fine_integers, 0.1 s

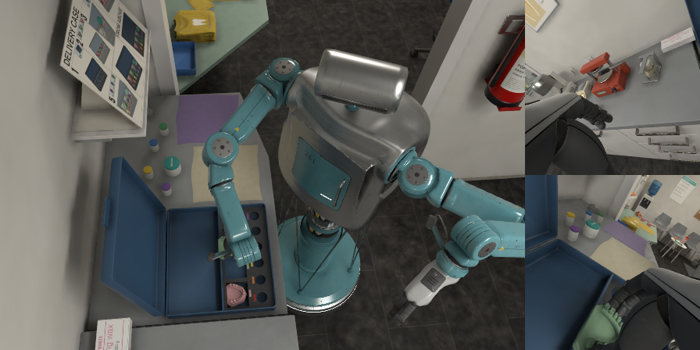R 437 -80 90, 15 -14 -98, -67 -74 0, 50, tips 15 13 124, 20 80 125, 4 77 125. L 329 416 419, 0 0 -100, -100 0 0, 96, tips 15 12 123, 21 -106 124, 4 -106 125. Base. Camera 827 399 1454, -40 -36 -84, -71 70 4
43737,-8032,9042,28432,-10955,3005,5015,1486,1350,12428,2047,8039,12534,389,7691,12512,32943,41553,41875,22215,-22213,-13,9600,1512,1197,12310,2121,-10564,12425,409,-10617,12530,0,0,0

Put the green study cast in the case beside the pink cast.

44895,-4459,7744,28482,-10945,3095,3553,1790,4594,11646,2015,5814,12130,424,6524,12205,32930,41547,41898,22214,-22213,3,9600,1512,1197,12310,2121,-10564,12425,409,-10617,12530,2,-4,0
